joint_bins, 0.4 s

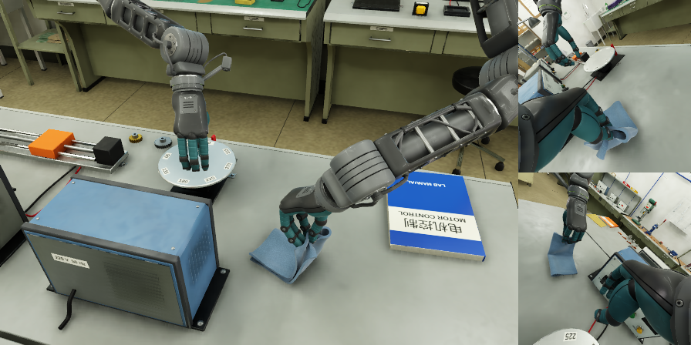R joints 12 61 -51 131 20 -56 45, 381 -177 168, 0 0 -100, 92 39 0, 29, tips 15 25 124, 21 69 125, 4 69 125, -12 69 121. L joints 39 27 -61 81 78 -71 -71, 460 66 98, 1 7 -100, 31 95 7, 0, tips 15 -36 126, 21 -50 126, 4 -48 125, -13 -47 122. Torso joints 511. Base. Camera 1004 160 680, -74 -25 -62, -31 95 -2

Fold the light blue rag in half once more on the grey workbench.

128 128 128 128 128 128 128 78 128 128 128 128 128 128 128 128 128 128 128 128 137 101 99 124 86 132 171 0 128 128 128 128 128 128 128 129 127 128 128 128 128 128 128 128
